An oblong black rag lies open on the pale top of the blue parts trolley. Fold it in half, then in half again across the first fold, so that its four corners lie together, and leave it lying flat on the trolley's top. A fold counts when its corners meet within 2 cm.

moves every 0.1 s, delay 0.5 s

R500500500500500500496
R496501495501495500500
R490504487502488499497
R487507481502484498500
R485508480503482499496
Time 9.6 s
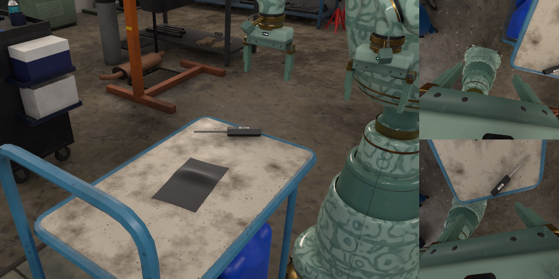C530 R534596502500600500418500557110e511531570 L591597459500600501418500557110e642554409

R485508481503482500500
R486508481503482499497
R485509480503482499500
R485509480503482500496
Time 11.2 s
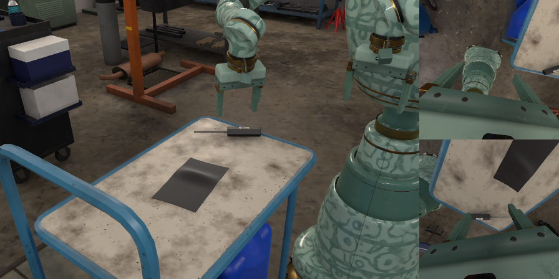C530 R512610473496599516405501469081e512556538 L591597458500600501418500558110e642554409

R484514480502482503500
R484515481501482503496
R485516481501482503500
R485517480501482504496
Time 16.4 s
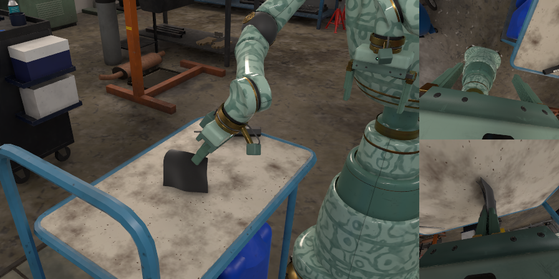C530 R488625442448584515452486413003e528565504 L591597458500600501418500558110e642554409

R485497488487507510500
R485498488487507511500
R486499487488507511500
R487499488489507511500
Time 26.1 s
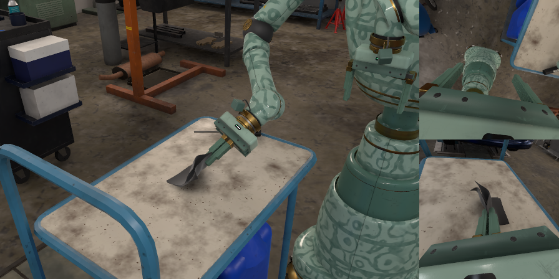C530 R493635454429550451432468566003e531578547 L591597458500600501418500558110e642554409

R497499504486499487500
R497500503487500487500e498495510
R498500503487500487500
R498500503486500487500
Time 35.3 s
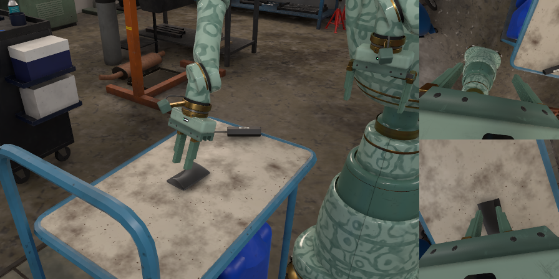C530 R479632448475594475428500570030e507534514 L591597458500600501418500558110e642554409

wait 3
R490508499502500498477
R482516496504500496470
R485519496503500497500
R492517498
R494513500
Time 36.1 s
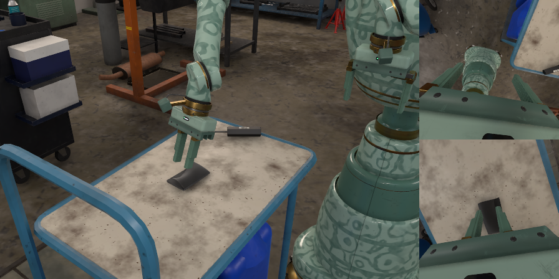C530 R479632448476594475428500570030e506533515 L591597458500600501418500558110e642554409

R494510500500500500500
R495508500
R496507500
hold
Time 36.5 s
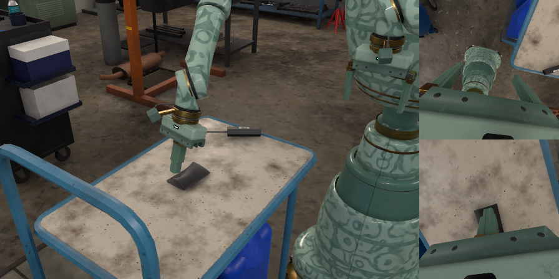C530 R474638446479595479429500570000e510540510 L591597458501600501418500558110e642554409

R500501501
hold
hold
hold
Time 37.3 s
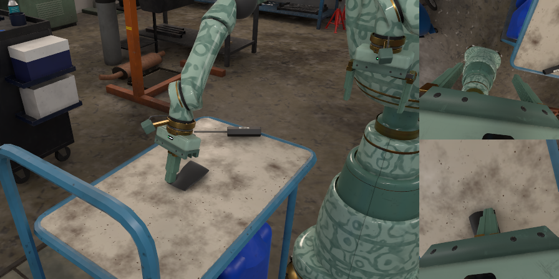C530 R471643446480596479428500570000e514547506 L591597458500600501418500558110e642554409

R505486500499500501513
R508487501499500501500
R510488503499500501526
R515488504498500502500
R518488504497500503500
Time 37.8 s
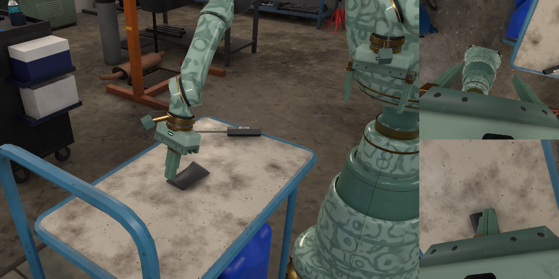C530 R471640446479595479428500570010e512544508 L591597458501600501418500558110e642554409

R513492502e495494511
hold
R501500500
hold
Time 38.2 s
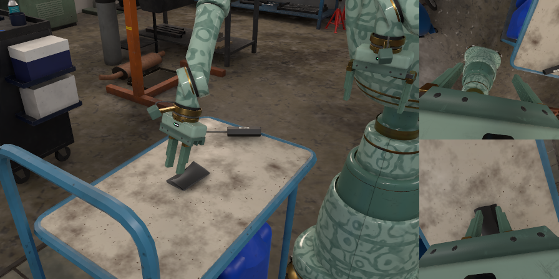C530 R475635447477595477428500570030e509538512 L591597458500600501418500558110e642554409

hold
hold
R498511492497500496488
R497521484495500493500
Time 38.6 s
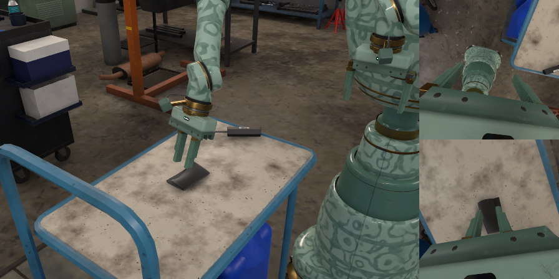C530 R479632448475594475428500570030e506535516 L591597458500600501418500557110e642554408

R497522487497500494500
R497516495499500498504
R497511500
R498508502499500501503
R499507502
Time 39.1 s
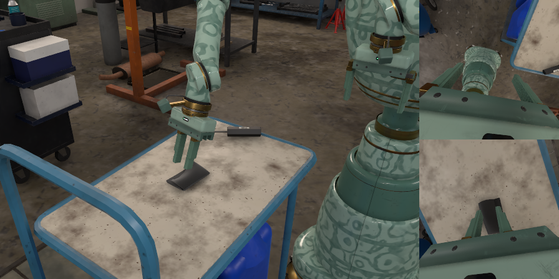C530 R479634447477594473428503570030e507536515 L591597459500600501418500558110e642554409

R498507502500500500504
hold
R499505503501500500504
R498505504
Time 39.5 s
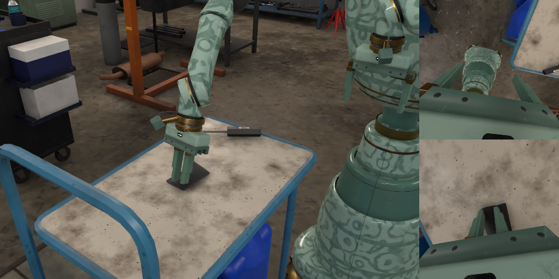C530 R477641443482594471429508570022e511544511 L591597458500600501418500558110e642554408

R498504504
R499505503
hold
R500505502
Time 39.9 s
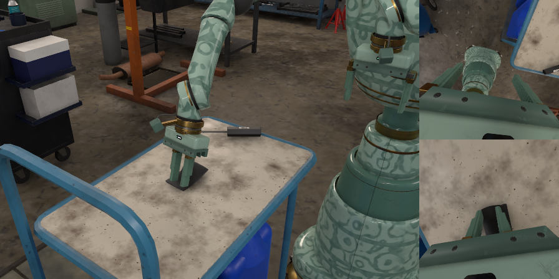C530 R477643444482594470429508570029e512546510 L591597459500600501418500558110e642554409

hold
hold
hold
hold
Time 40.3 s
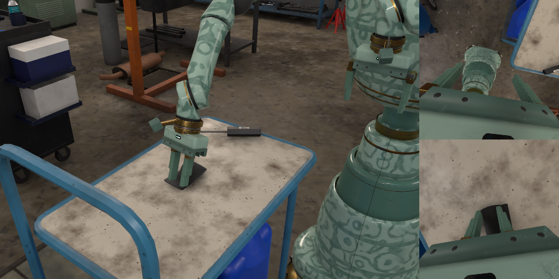C530 R476643444481594471429508570032e512546510 L591597459500600501418500558110e642554409

R500497503
R500488503
R501484502
R502484501500500501503
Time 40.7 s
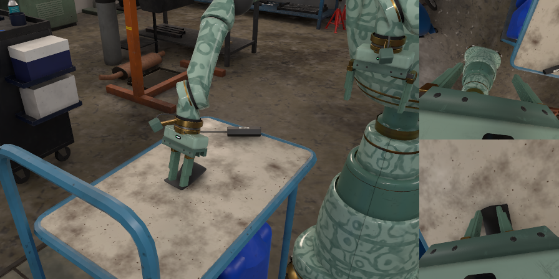C530 R476643444481594471429507570032e512546510 L591597459500600501418500558110e642554409

R503485503501500501500
R504484504501500502505e494482505
R506482507502500504500
R508480508503500505500
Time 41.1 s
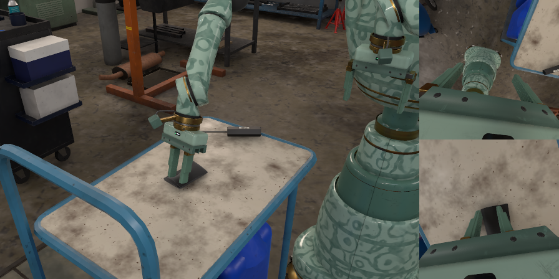C530 R476640445482594471429508570033e510544512 L591597458501600501418500558110e642554408

R506487506
R502495502501500501500
hold
hold
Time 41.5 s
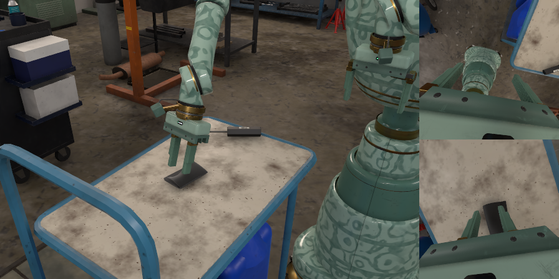C530 R477633446479594472429505570041e508538515 L591597458500600501418500558110e642554409

R501508492504500500471
R501517484507500499460
R501523484506500499500
R498523490503500500500
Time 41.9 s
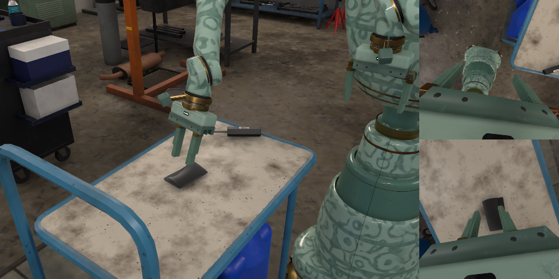C530 R479629448475593474428500570041e506532517 L591597458500600501418500558110e642554409

R497519496
R498514500
R499511501
R500509501
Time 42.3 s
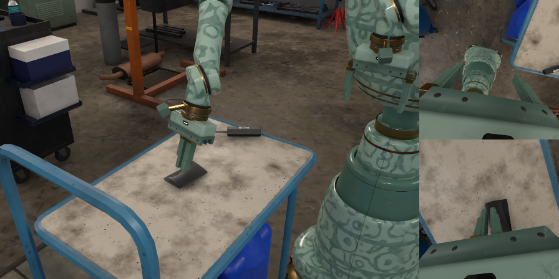C530 R479634444476595480429497570000e508535510 L591597458500600501418500558110e642554409

R499508501
R499507501
R500507501
hold
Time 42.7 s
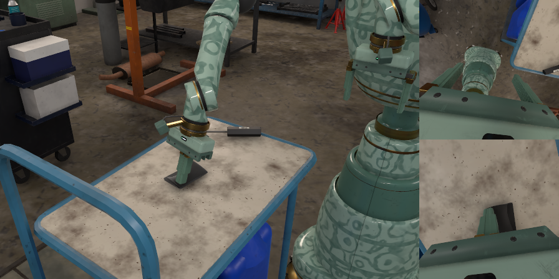C530 R478642442476595482429495570000e514543504 L591597459500600501418500558110e642554409

hold
hold
hold
R500505501
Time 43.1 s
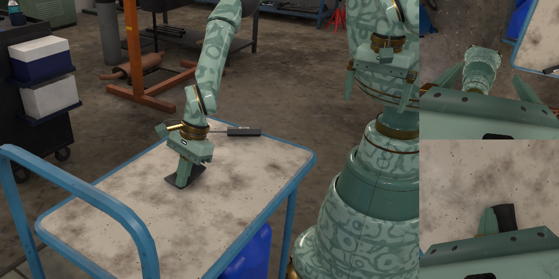C530 R478643442476595482429495570000e515546503 L591597459500600501418500558110e642554409

R500498502
R500491502
R500487502
R501486502500500500510
R501487503499500500509e492486506
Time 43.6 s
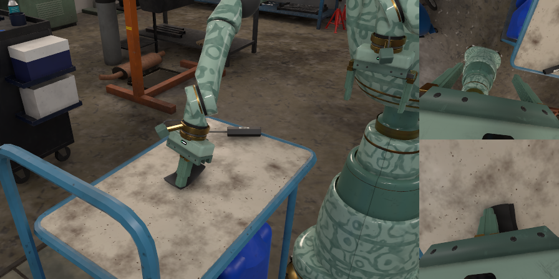C530 R478643442475595482429495570000e515546503 L591597459500600501418500558110e642554409

R501488505498500500517
R500488507498500500500
R500487508498500500522
R500486512496500500500
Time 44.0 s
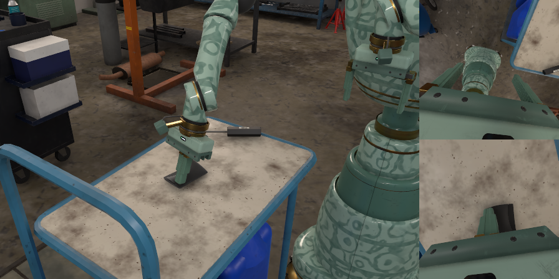C530 R478641443476595482429495570000e513543505 L591597458501600501418500558110e642554409

R501486514495500500500
R501491510
hold
R500499500
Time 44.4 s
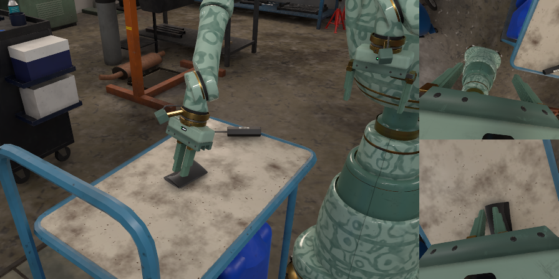C530 R478635444475595480429496570017e509537509 L591597458500600501418500558110e642554408

hold
hold
hold
R508504511505500495476
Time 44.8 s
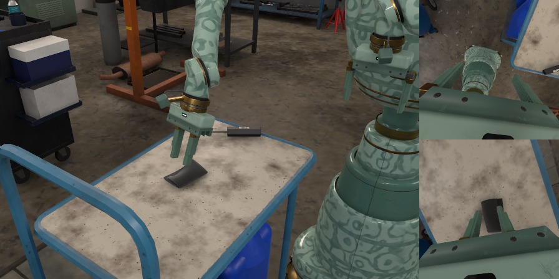C530 R478630449475594475429500570035e506533517 L591597459500600501418500558110e642554408

R515508522509500491465
R518513526508500492500
R517518523505500495500
R512518515
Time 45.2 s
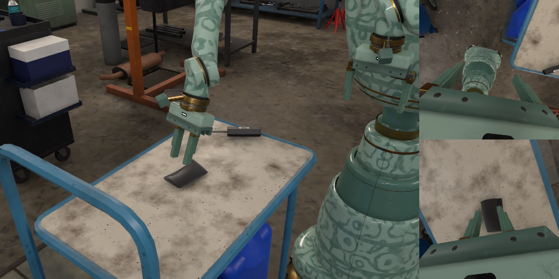C530 R478630449475594475429500570035e506533517 L591597458500600501418500558110e642554408

R506516508501500499500
R502512503e503505495
R500511502
R499509501
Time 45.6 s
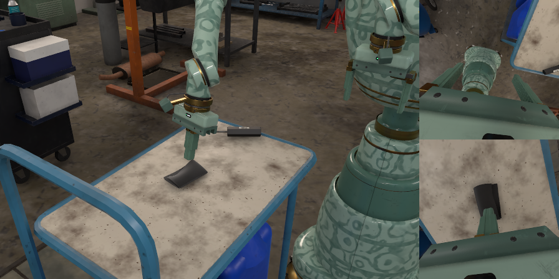C530 R483634458484598484429500570000e505533519 L591597458500600501418500558110e642554408

R500508501
R500504501
R500501501
hold
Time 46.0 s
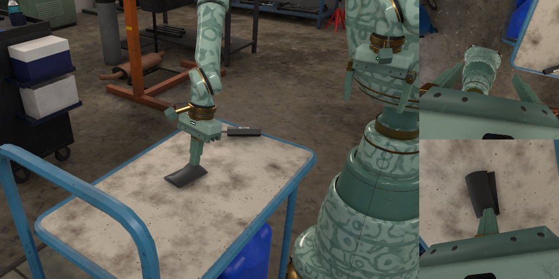C530 R485641461486598486429500570000e506536519 L591597458500600501418500558110e642554409

hold
hold
hold
R500491501
R500482500500500500522
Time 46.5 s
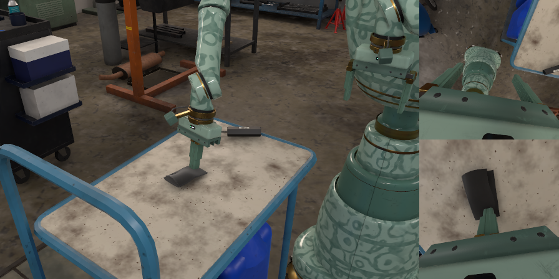C530 R485643461486598486429500570000e507538518 L591597458500600501418500558110e642554409

R501478497498500502500
R501478494497500503536e496491514
R501477491496500504500
R501476490495500505529
R502469487494500506500
R502466488495500506500
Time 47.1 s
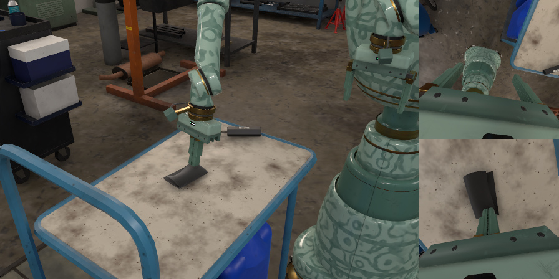C530 R485640461486598486429500570016e506536520 L591597458501600501418500558110e642554409

R501476492497500503500
R501492498499500501500
hold
hold
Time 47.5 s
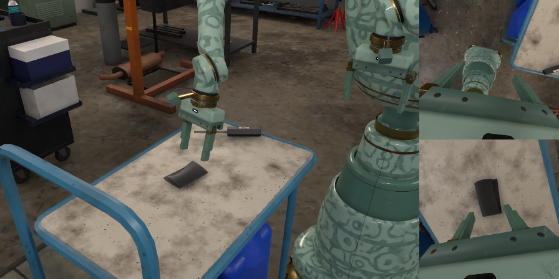C530 R486630458480596480429500570080e504532525 L591597458501600501418500558110e642554409

R493505498500500499473
R486511496501500499460
R482515494501500499460
R480517494501500499467
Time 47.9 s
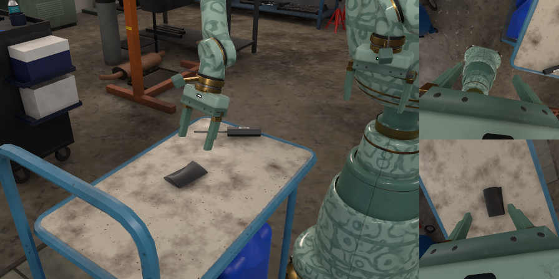C530 R486621454475594475429500570080e503527527 L591597458500600501418500558110e642554409

R479523493
R478528493500500500495
R481527494500500500500
R486523495
